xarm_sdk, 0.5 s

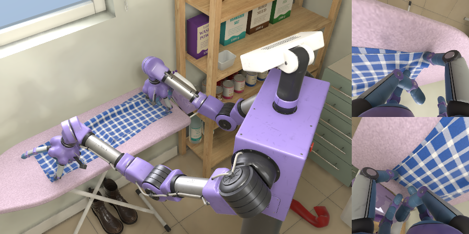R 645 -342 24, 3 -18 -98, 92 -39 10, 40, tips 0 -57 178, -26 0 113, 0 3 174, -47 0 179. L 853 182 27, 46 11 -88, -50 85 -15, 51, tips 0 58 179, -25 0 114, 0 -12 179, -139 0 161. Camera -70 834 1255, 34 -64 -69, -89 -45 -2
right.set_servo_cartesian([645.1, -342.0, 24.0, 174.1, 8.6, 66.2])
right.set_gripper_position(176)
right.move_thumb(0.0, -56.7, 178.3)
right.move_index(-25.7, -0.1, 113.3)
right.move_middle(0.0, 3.3, 173.8)
right.move_ring(-47.2, 0.4, 178.8)
left.set_servo_cartesian([852.8, 181.6, 27.0, -170.4, 26.5, -145.4])
left.set_gripper_position(222)
left.move_thumb(0.0, 58.2, 178.5)
left.move_index(-25.4, 0.1, 113.9)
left.move_middle(0.3, -12.4, 179.4)
left.move_ring(-139.3, -0.2, 161.1)

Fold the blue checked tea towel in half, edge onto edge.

right.set_servo_cartesian([659.1, -319.5, 46.5, 174.3, 7.5, 66.2])
right.set_gripper_position(189)
right.move_thumb(0.0, -60.2, 178.9)
right.move_middle(-0.2, 3.0, 173.6)
left.set_servo_cartesian([848.5, 171.6, 54.9, -169.8, 25.6, -145.1])
left.set_gripper_position(225)
left.move_thumb(0.0, 59.4, 178.6)
left.move_index(-25.7, 0.1, 113.8)
left.move_middle(0.5, -12.7, 179.0)
left.move_ring(-139.0, -0.2, 161.2)
